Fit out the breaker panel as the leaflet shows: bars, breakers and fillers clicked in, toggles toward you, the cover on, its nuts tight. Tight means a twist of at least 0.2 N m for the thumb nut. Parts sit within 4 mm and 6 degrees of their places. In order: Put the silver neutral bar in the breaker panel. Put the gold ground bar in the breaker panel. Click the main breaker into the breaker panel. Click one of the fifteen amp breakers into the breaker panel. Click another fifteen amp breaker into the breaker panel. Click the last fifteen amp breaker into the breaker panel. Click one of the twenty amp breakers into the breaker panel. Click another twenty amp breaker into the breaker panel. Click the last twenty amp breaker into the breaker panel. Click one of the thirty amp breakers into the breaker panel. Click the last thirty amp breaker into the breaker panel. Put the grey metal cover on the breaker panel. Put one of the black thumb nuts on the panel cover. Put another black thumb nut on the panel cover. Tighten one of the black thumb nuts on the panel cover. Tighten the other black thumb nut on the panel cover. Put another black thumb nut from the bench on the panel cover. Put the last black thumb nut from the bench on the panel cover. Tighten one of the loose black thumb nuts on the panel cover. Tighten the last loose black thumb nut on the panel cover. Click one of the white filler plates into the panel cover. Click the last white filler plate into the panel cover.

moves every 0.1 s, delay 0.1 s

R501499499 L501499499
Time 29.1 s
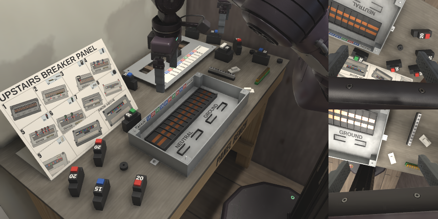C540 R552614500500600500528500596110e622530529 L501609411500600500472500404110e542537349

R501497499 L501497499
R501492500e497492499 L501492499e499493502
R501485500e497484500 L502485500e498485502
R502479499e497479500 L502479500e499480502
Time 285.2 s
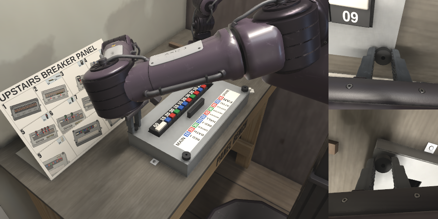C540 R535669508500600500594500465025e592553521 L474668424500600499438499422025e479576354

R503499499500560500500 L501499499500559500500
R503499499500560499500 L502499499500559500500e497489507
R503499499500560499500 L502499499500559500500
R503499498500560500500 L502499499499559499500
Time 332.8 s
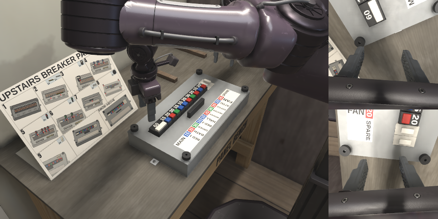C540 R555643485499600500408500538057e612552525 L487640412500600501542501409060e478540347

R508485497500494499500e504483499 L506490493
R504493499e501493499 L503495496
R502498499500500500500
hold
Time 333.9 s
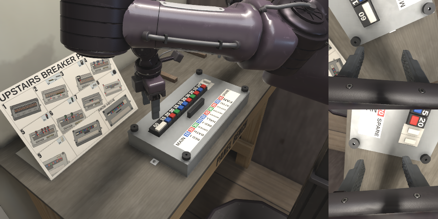C540 R558638484500600500405500531060e614544524 L489637410500600501541501409060e479538343

hold
hold
hold
hold
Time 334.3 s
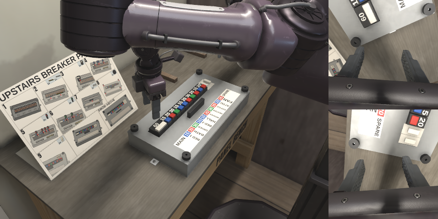C540 R558638484500600500405500531060e614544524 L489637410500600501541501409060e479538343

hold
hold
hold
hold
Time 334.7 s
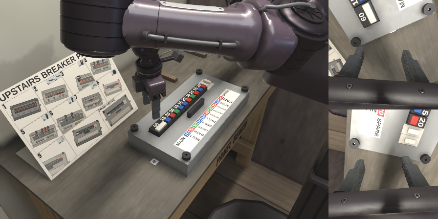C540 R558638484500600500405500531060e614544524 L489637410500600501541501409060e479538343

done
